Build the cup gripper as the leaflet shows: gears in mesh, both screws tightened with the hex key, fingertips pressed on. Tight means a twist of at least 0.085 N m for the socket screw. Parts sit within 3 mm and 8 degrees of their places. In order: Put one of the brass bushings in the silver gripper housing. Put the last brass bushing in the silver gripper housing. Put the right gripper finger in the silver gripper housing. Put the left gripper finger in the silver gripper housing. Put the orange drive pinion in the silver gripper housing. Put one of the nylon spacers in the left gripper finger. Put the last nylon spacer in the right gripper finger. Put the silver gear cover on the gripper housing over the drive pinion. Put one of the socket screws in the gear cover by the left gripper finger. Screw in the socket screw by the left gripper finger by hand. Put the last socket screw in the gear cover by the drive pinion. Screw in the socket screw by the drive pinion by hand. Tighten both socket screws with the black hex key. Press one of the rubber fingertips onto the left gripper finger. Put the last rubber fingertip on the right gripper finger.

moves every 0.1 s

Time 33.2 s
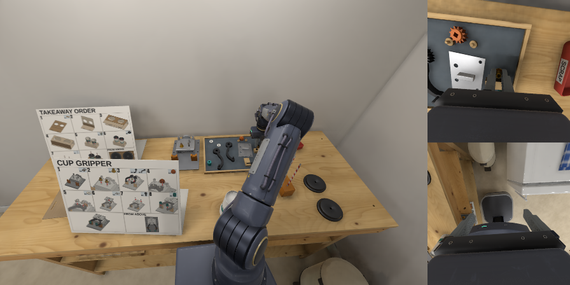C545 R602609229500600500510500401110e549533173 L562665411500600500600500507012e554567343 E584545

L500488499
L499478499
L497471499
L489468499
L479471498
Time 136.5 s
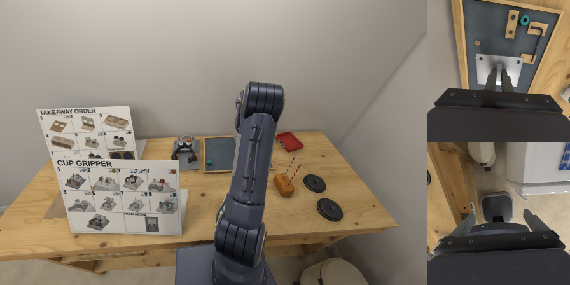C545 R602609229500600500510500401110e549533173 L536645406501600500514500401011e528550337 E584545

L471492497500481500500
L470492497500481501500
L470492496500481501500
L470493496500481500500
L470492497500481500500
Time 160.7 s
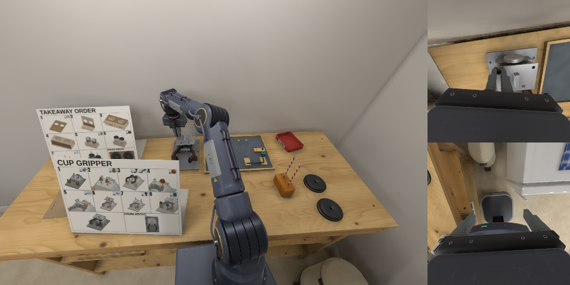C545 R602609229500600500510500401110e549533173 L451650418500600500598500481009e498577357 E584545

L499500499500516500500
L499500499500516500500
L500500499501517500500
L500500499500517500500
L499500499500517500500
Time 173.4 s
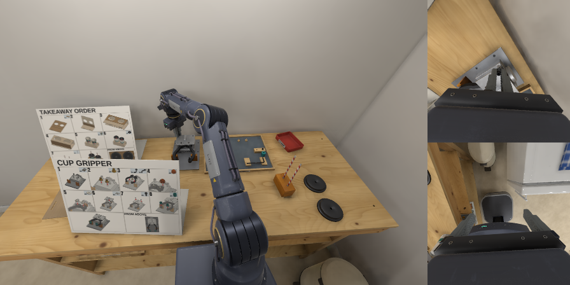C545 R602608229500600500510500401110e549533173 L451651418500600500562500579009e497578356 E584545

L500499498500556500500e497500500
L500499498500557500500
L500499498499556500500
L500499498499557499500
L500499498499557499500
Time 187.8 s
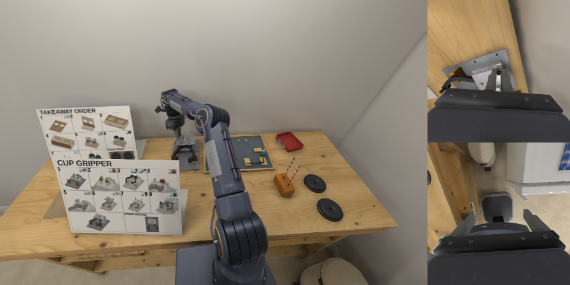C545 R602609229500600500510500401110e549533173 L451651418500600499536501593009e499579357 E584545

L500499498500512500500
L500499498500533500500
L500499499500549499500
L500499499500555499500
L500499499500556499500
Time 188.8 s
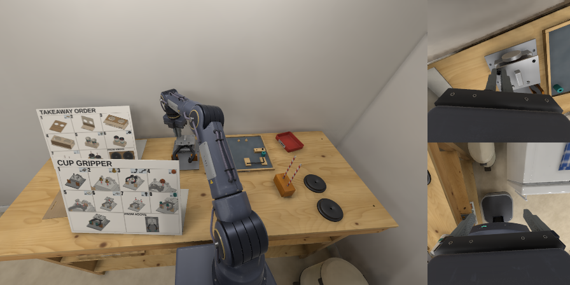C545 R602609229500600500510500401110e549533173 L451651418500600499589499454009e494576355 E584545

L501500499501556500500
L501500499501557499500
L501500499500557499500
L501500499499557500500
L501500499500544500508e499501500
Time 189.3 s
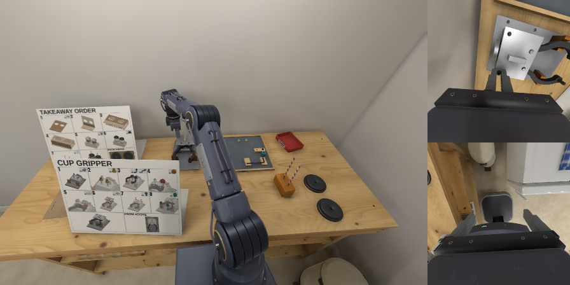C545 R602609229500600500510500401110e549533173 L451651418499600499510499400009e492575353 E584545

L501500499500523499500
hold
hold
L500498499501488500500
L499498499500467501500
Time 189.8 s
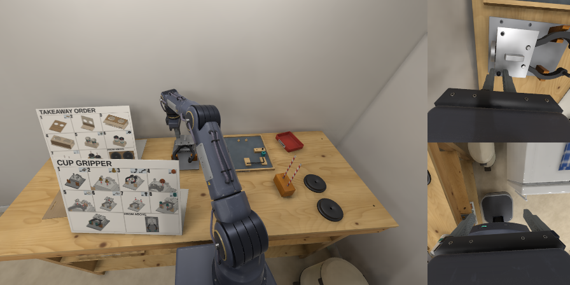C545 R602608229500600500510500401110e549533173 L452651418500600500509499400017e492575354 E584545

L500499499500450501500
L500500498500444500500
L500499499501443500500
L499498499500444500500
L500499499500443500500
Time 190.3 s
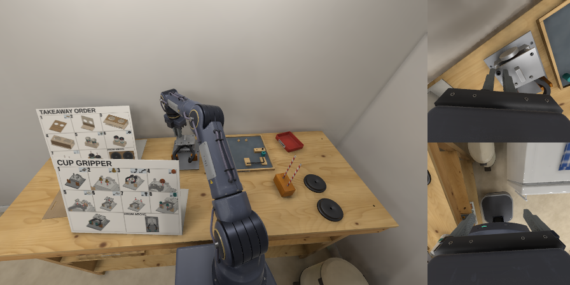C545 R602608229500600500510500401110e549533173 L451651418500600500582500443017e494576355 E584545

L500500499500443500500
L500500499500444500500
L499499499500443500500
L500499499500444500500
L501500499500443500500
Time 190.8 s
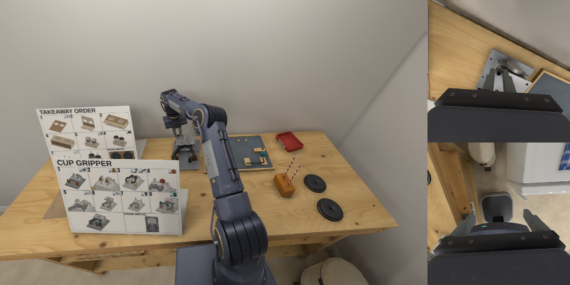C545 R602608229500600500510500401110e549533173 L451651418500600500588500548017e497577356 E584545

L500500498500444500500
L499499498500444500500
L500498499500455500500
L500499500500477500500
L500499500500493500500
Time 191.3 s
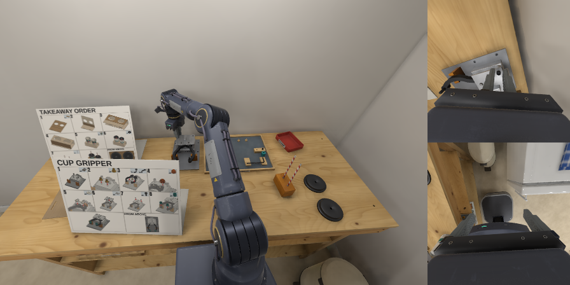C545 R602608229500600500510500401110e549533173 L451651418500600500536500593017e499578357 E584545

hold
hold
hold
L499499499500501500497
hold
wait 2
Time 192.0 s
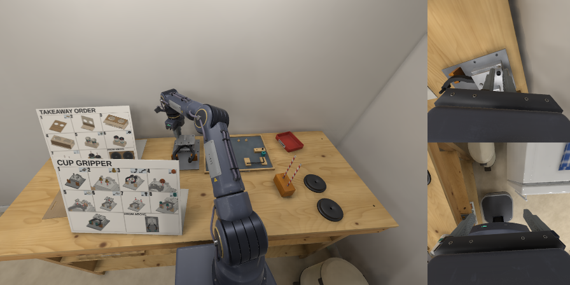C545 R602608229500600500510500401110e549533173 L451651418500600500536500593017e498579357 E584545

hold
L500499498500500500497
hold
L500499499500500500497
hold
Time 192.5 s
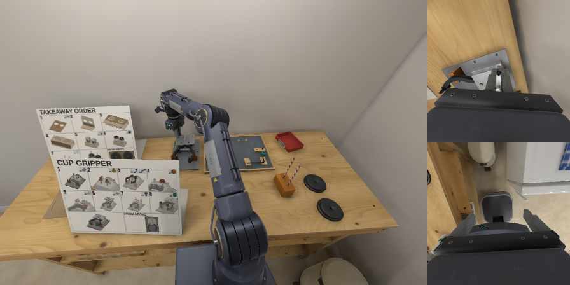C545 R602608229500600500510500401110e549533173 L451651418500600499536500593010e498579357 E584545

hold
L500499499500512500500
L500499499500533500500
L500499499501549500500
L500499499501555500500
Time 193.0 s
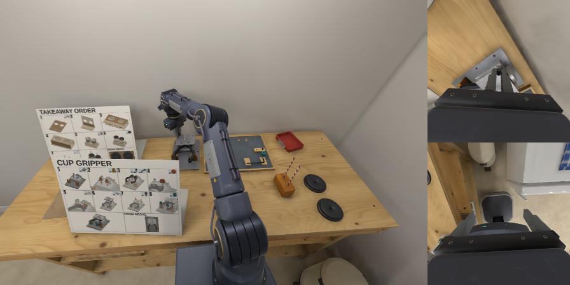C545 R602608229500600500510500401110e549533173 L451651418500600500569500572009e498578357 E584545

L500499499500555500500
L500499499500557500500
L500499499500556500500e497499499
L500499499500557500500
L500499499500556500500
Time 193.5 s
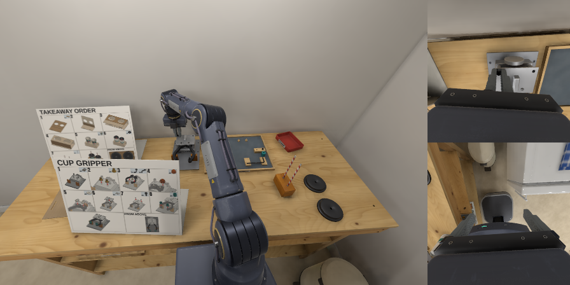C545 R602608229500600500510500401110e549533173 L451651418500600500600500492009e496576355 E584545

L500498499500556499500
L500498499500557499500
L501499499501557500500
L501499499501556500500
L501499499500556500500
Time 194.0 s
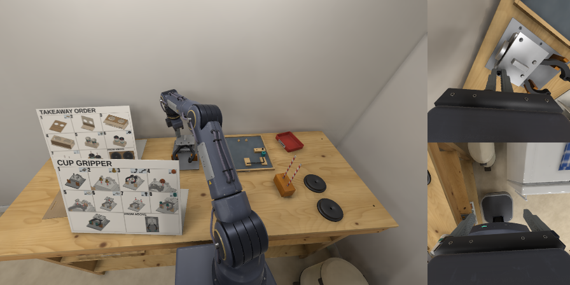C545 R602608229500600500510500401110e549533173 L451651418500600500547500412009e493575354 E584545

L501499499500545500508
L501499499500524499500
hold
hold
hold
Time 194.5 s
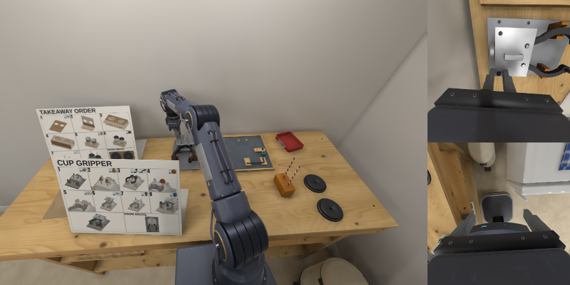C545 R602608229500600500510500401110e549533173 L452651418501600500498500400017e491575353 E584545

hold
L499499498500488500500
L499499499500467501500
L500499499500451501500
L501499499500444500500
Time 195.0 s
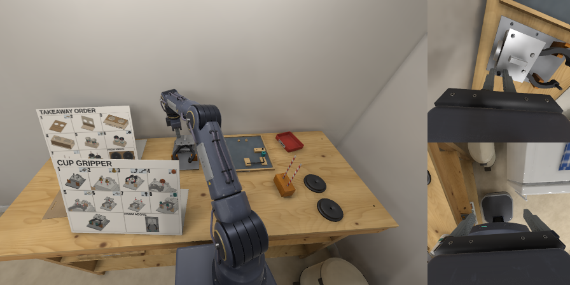C545 R602608229500600500510500401110e549533173 L452651418500600500536500407017e492575354 E584545

L499499498500443500500
L499499499500444500500
L499499499500445500500
L500499499500443500500
L500499499500444500500
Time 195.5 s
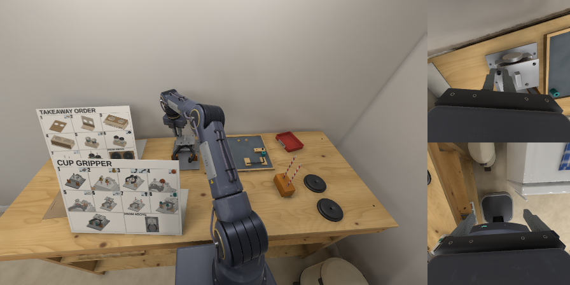C545 R602608229500600500510500401110e549533173 L451651418500600500595500470017e495576355 E584545

L500499499500443500500
L500499499500444500500
L500500499500443500500
L500500499500443500500
L500499499500443500500
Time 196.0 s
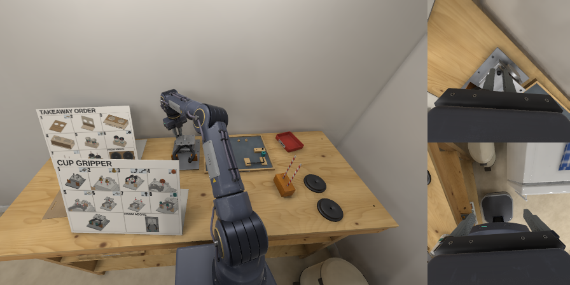C545 R602608229500600500510500401110e549533173 L451651418500600500570500572017e498577357 E584545

L500499499500456500500e506506505
L500499499500476500500
hold
hold
hold
L500499499500501500497
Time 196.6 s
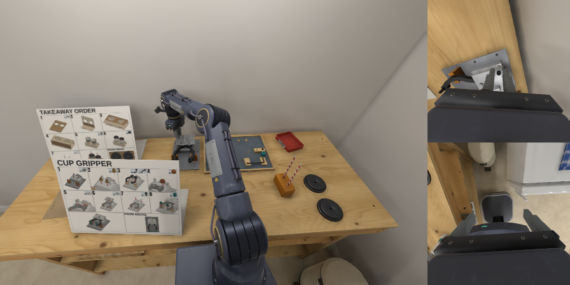C545 R602609229500600500510500401110e549533173 L451651418500600500536500593017e499579358 E584545

hold
L500499499500500500500
hold
L499499499500500500497
hold
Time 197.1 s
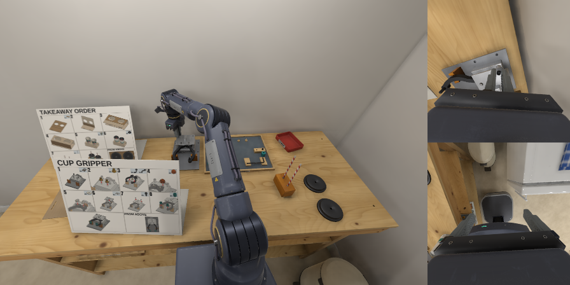C545 R602609229500600500510500401110e549533173 L451651418500600500536500593011e499579358 E584545

L500499499500500500497
hold
hold
hold
L500500498500512500500
L500500498500533500500
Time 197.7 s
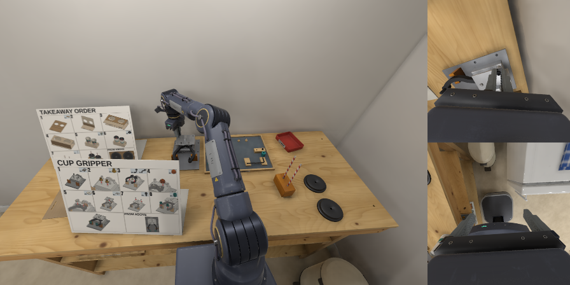C545 R602609229500600500510500401110e549533173 L451651418500600500541500591009e499579358 E584545

L500499498500549499500
L500499498500556499500
L500499498500556500500
L500500499500556500500
L500500499499557500500
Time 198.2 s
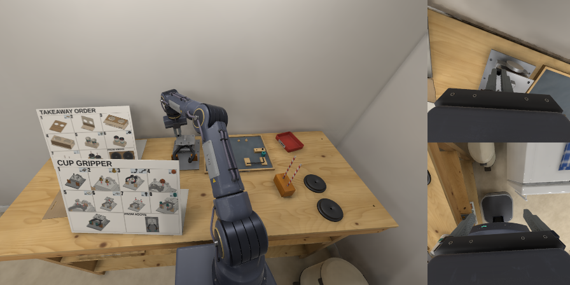C545 R602609229500600500510500401110e549533173 L451651418500600500598500521009e497577356 E584545

L500500499499556500500
L500499499500556500500
L500499499500556499500
L500499499500557499500
L500499499500555500500
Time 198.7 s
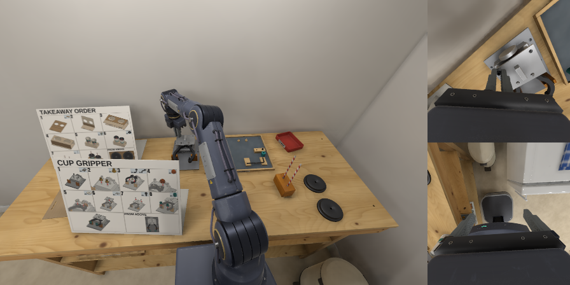C545 R602609229500600500510500401110e549533173 L451651418500600499577500436009e494576355 E584545

L500499499500555500500
L500499499500556500500
L500499499500545499508
L500499499501522499500
L500499499501506500500
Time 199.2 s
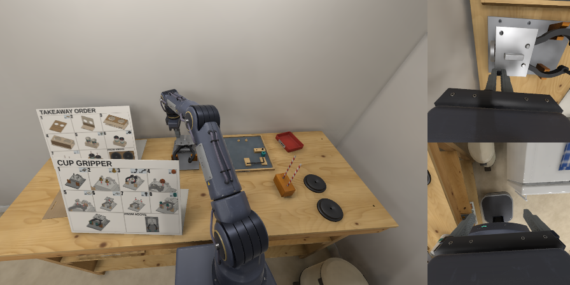C545 R602609229500600500510500401110e549533173 L451651418500600499499499400009e491575353 E584545

hold
hold
hold
L500499499500488500500
L500499498500467500500
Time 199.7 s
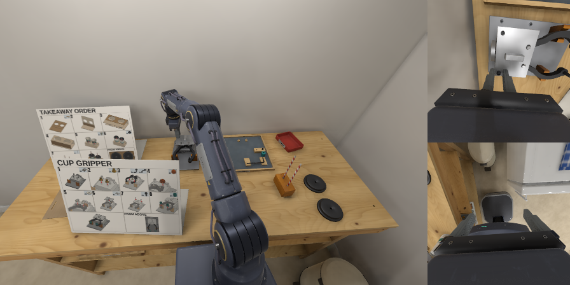C545 R602609229500600500510500401110e549533173 L451651418500600500504500400017e492575353 E584545

L500499499500451500500
L500499499500444500500
L500500499500443500500
L500500499500443500500
L500499499500443500500
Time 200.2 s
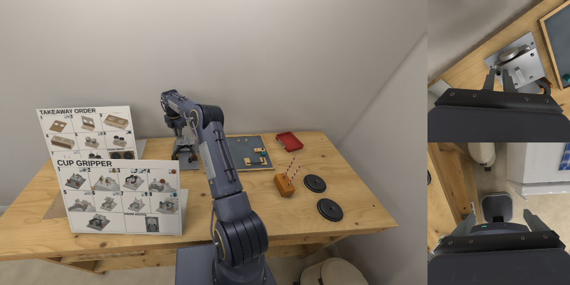C545 R602609229500600500510500401110e549533173 L451651418500600500588500452017e494576355 E584545

L500499499500444500500
L500499499500444500500
L499500499500443500500
L499499499500443500500
L500500499500443500500e508506505
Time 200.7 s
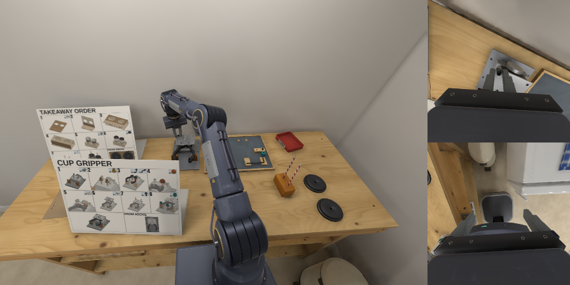C545 R602609229500600500510500401110e549533173 L451651418500600499588500548017e496577356 E584545

L501499499500444500500
L500499498500443500500
L499499498500455500500
L499499498500477500500
hold
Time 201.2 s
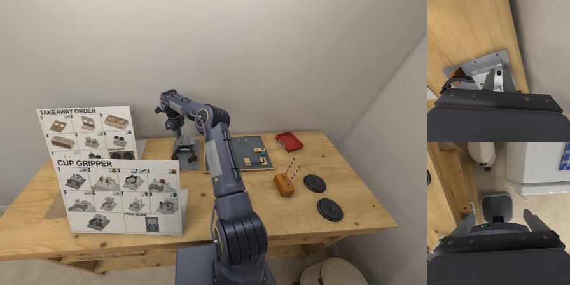C545 R602609229500600500510500401110e549533173 L451652418500600499536501593017e499579358 E584545

hold
hold
L500499499500500500497
hold
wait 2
L500500499500500500497
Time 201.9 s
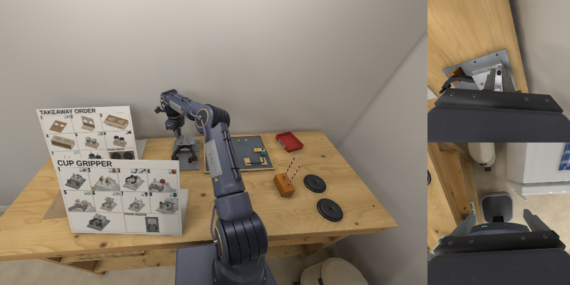C545 R602609229500600500510500401110e549533173 L451652418500600499536501593014e499579358 E584545

hold
L500499499500500500497
hold
hold
hold
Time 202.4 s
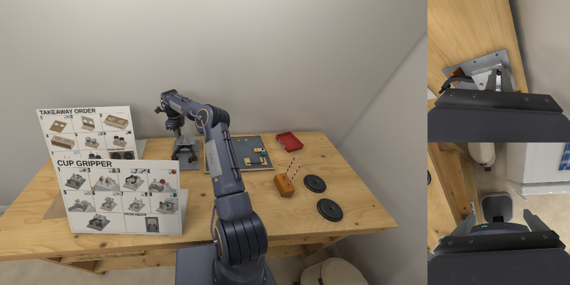C545 R602609229500600500510500401110e549533173 L451652418500600499536501593009e499579358 E584545

L499499499501512500500
L499499499501533500500
L499499499500549500500
L500499499500555500500
L500499499500557500500
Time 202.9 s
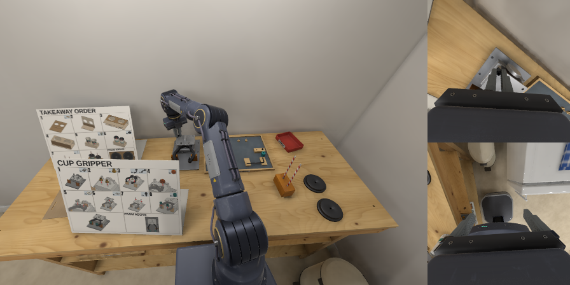C545 R602609229500600500510500401110e549533173 L451652418500600500587500550009e497578357 E584545

L500499499500556500500
L500499499500557499500
L500499499500557499500
L500499499500550499500
L500499499501535500500
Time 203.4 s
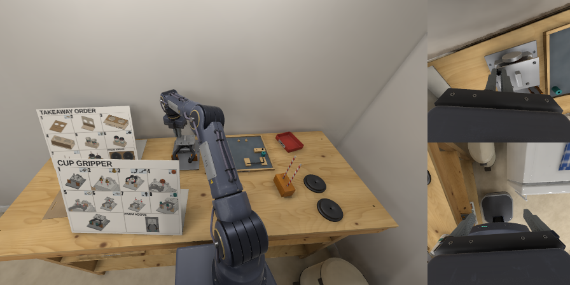C545 R602609229500600500510500401110e549533173 L451652418501600499592499460009e494577355 E584545

L500499499501523500500
L500499499500519500500
L500499499500518500500
L500499499500518500500
L500499499500527499500
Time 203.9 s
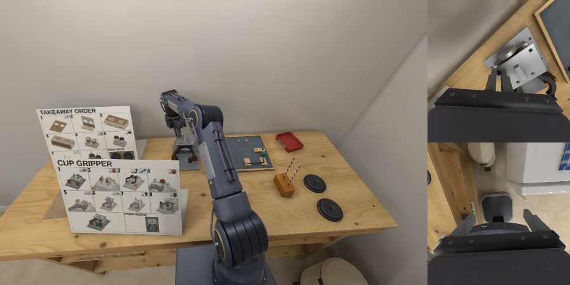C545 R602609229500600500510500401110e549533173 L451652418500600499572499431009e494576355 E584545

L500499498500541499500
L500499498500551499500
L500499499501556500500
L501499498500544500508
L501499498500523500500
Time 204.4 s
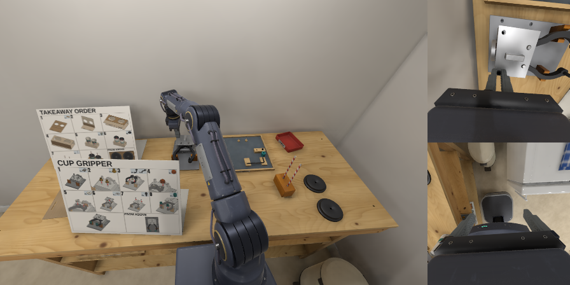C545 R602609229500600500510500401110e549533173 L451652418500600500505500400009e491575353 E584545

hold
hold
hold
hold
L499499499500488500500
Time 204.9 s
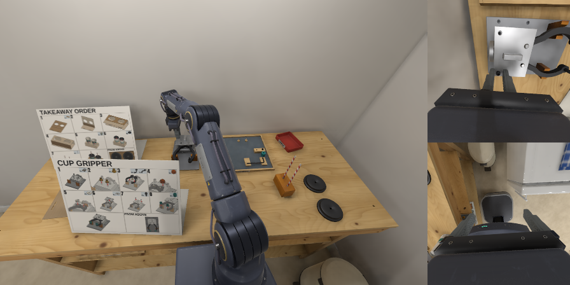C545 R602609229500600500510500401110e549533173 L451652418500600499499499400017e491575353 E584545

L499499499500467500500
L500499499500450500500
L501499499500445500500
L500499499500443500500
L499499499500444501500
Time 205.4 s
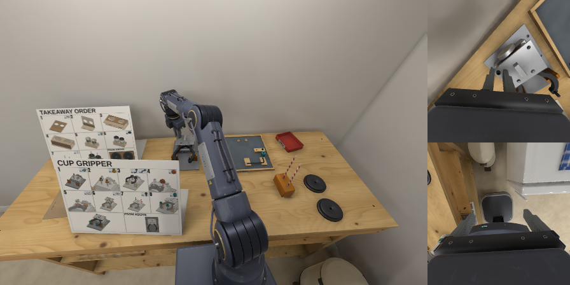C545 R602609229500600500510500401110e549533173 L451652418501600500570499428017e493576354 E584545

L500500499500444501500
L500500499500443500500
L500499499500443500500e507506505
L500499499500444500500
L500499499500444500500
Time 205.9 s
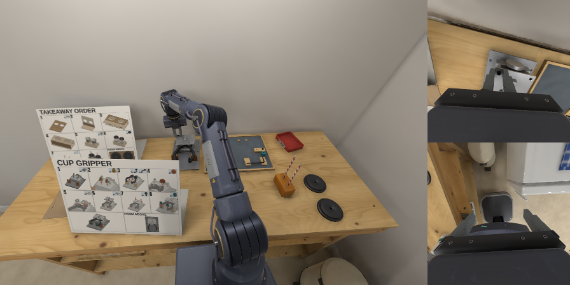C545 R602608229500600500510500401110e549533173 L451651418500600500596500529017e497577356 E584545

L500499499500444500500
L500499499500443500500
L500499499500444500500
L500499499500456500500
L500499499500476500500
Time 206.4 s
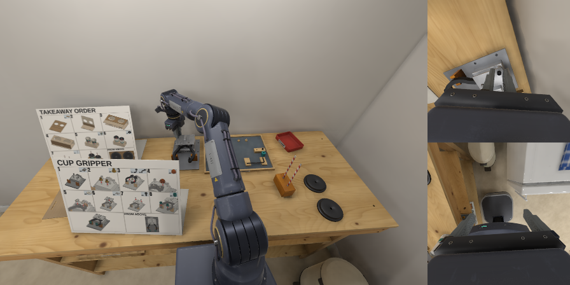C545 R602608229500600500510500401110e549533173 L451651418500600500541500591017e499578357 E584545

hold
hold
L500499499500501500497
hold
hold
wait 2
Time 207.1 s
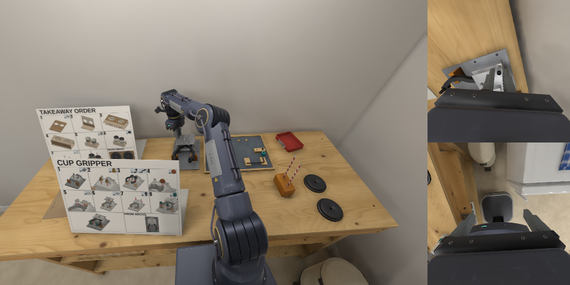C545 R602608229500600500510500401110e549533173 L451651418500600500536500593014e499579357 E584545

hold
L499499499500500500497
hold
L500499499500500500497
hold
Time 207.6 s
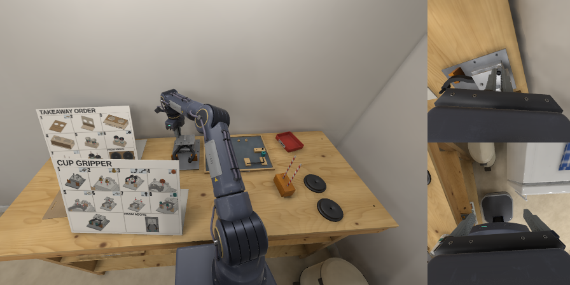C545 R602608229500600500510500401110e549533173 L451651418500600500536500593009e499579357 E584545

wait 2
L500499498500503500500
L500499498500522500500
L500499498500542500500
L499499498500554500500
L499500498500556500500
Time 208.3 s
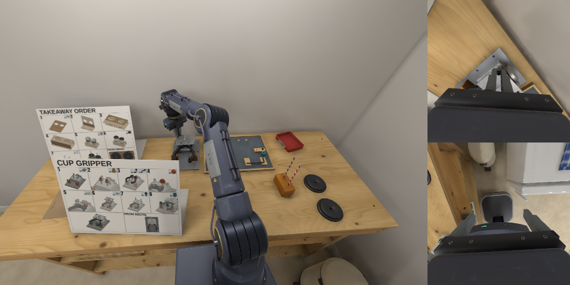C545 R602608229500600500510500401110e549533173 L451651418500600500576500565009e498577357 E584545

L499499498500556500500
L499499498499556500500
L499499499499557500500
L500499499500556500500
L500499499500555499500
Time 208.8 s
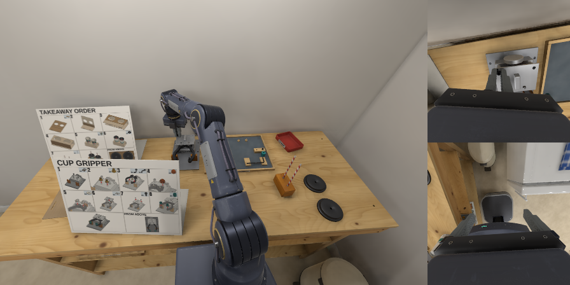C545 R602608229500600500510500401110e549533173 L451651418500600500596500472009e495576355 E584545

L500499499500557500500
L500500499500556500500
L500500499500556500500
L500500499500556499500
L500499499500552499508e497500499
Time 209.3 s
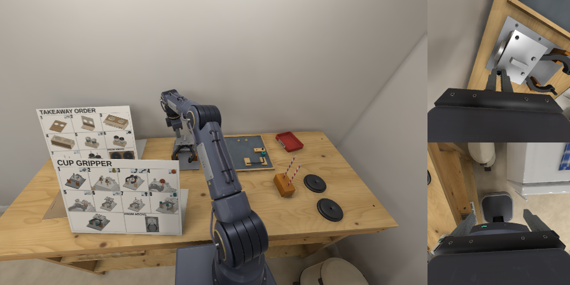C545 R602608229500600500510500401110e549533173 L451651418500600499538500408009e492575354 E584545

L500499499500535500500
L500499499500514500500
hold
L500499499500496500500
L500499499500478500500
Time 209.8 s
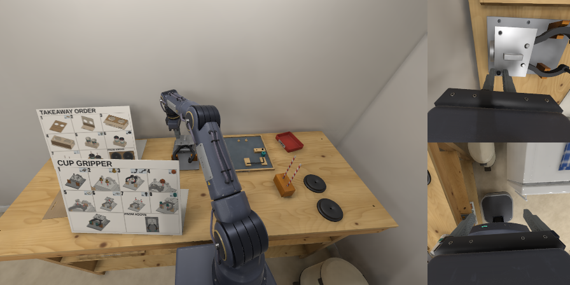C545 R602609229500600500510500401110e549533173 L451652418500600499499499400017e492576354 E584545

L500499499501458500500
L499499499500446500500
L500499499500444500500
L500499499500443501500
L500499499500443501500
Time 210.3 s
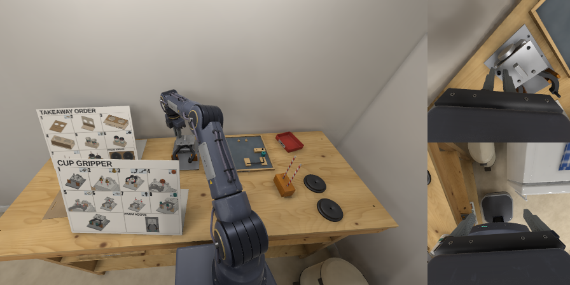C545 R602609229500600500510500401110e549533173 L451652418500600500570499428017e494576355 E584545

L500499499500444500500
L501499499500443500500
L500499499500444500500
L500500499500444500500
L500500499500443500500
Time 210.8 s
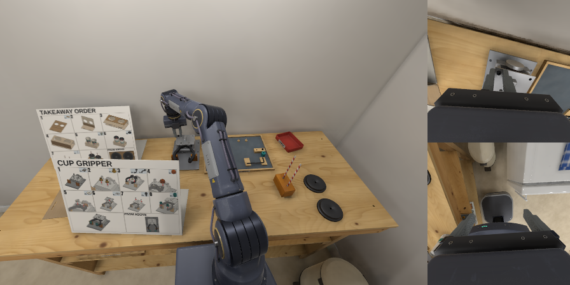C545 R602609229500600500510500401110e549533173 L451652418500600500598500520017e497577356 E584545

L500500499500444500500
L499500498500444500500
L499499499500448500500
L499499499500466500500
hold
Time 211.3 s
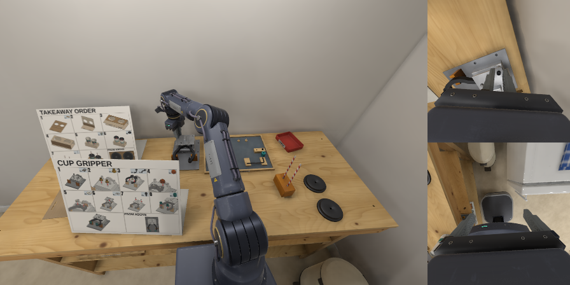C545 R602609229500600500510500401110e549533173 L451652418500600499538500593017e498579358 E584545

L500500498500498500500
hold
hold
hold
L500499499500500500497
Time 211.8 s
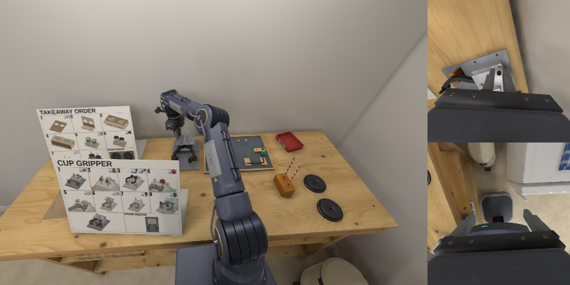C545 R602609229500600500510500401110e549533173 L451652418500600499536500593017e499579358 E584545

hold
hold
hold
hold
L499500499500500500497
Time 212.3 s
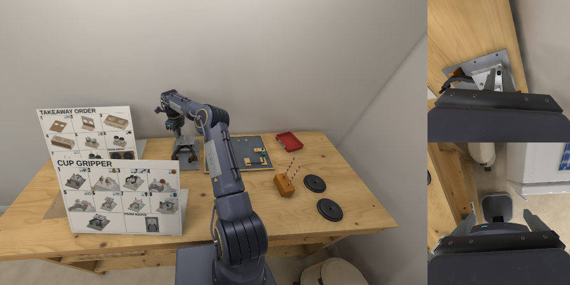C545 R602609229500600500510500401110e549533173 L451652418500600499536501593014e499579358 E584545

hold
L499499499500500500497
hold
hold
L500499499500504500500
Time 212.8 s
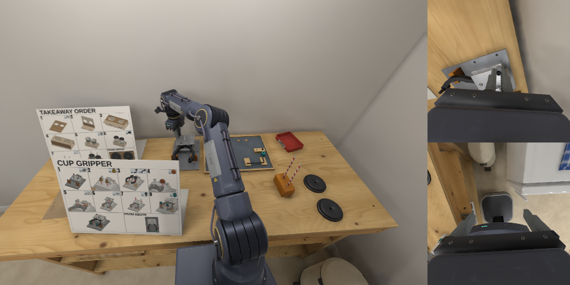C545 R602609229500600500510500401110e549533173 L451652418500600499536500593010e498579358 E584545

L500499499500522500500
L500499499500542500500
L500499499501553500500
L500499499500556500500
L500499499500556500500e498500499
